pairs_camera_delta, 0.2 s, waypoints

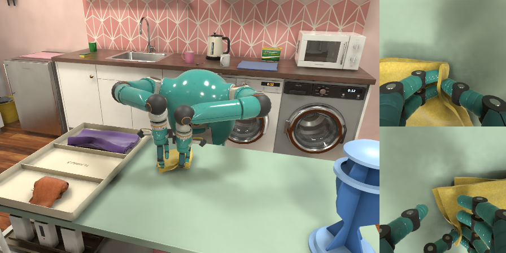R -102 128 1065, 5 87 50, 3 -50 87, 37, tips 0 -28 146, 12 27 147, -12 26 147. L -24 145 1101, -2 78 62, -17 61 -77, 0, tips 0 7 142, 12 -10 145, -12 -11 145. Base. Camera 1408, 1 -91 -41

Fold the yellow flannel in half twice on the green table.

R: position x=+0 y=+1 z=+0 rotation rx=+0.2 ry=-0.2 rz=+0.0 grip=+1 thumb thumb_x=+0 thumb_y=+0 thumb_z=+0 index index_x=+0 index_y=+0 index_z=+0 middle middle_x=+0 middle_y=+0 middle_z=+0 | L: position x=+0 y=+1 z=+1 rotation rx=+0.0 ry=+0.1 rz=+0.0 grip=-1 thumb thumb_x=+0 thumb_y=-17 thumb_z=-9 index index_x=+0 index_y=+16 index_z=-7 middle middle_x=+0 middle_y=+17 middle_z=-8 | base forward=+0 left=+0 turn_left=+0.0
